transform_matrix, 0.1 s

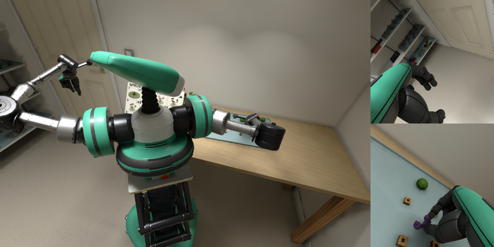R 221 -655 54, 13 -13 -98, 76 -63 19, 1, tips 15 36 125, 16 59 126, 7 45 63, -10 43 56, -22 41 51. L 474 369 331, 0 0 -100, -85 -53 0, 45, tips 15 -16 124, 24 -76 125, 6 -77 125, -10 -40 66, -21 -39 59. Base. Camera -538 44 835, 74 -24 -63, -28 -96 3
right matrix: 0.640 0.757 0.131 0.221 0.768 -0.627 -0.132 -0.655 -0.018 0.185 -0.983 0.054; gripper: 0.001; thumb: 0.015 0.036 0.125; index: 0.016 0.059 0.126; middle: 0.007 0.045 0.063; ring: -0.010 0.043 0.056; little: -0.022 0.041 0.051
left matrix: 0.530 -0.848 0.000 0.474 -0.848 -0.530 0.005 0.369 -0.004 -0.002 -1.000 0.331; gripper: 0.045; thumb: 0.015 -0.016 0.124; index: 0.024 -0.076 0.125; middle: 0.006 -0.077 0.125; ring: -0.010 -0.040 0.066; little: -0.021 -0.039 0.059
base: 0.000 0.000 0.000

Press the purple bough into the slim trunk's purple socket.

right matrix: 0.559 0.794 0.238 0.222 0.822 -0.569 -0.032 -0.637 0.110 0.214 -0.971 0.056; gripper: 0.000; thumb: 0.016 0.048 0.121; index: 0.018 0.048 0.122; middle: 0.007 0.045 0.064; ring: -0.011 0.042 0.057; little: -0.021 0.041 0.051
left matrix: 0.530 -0.848 -0.001 0.475 -0.848 -0.530 0.005 0.369 -0.005 -0.002 -1.000 0.331; gripper: 0.046
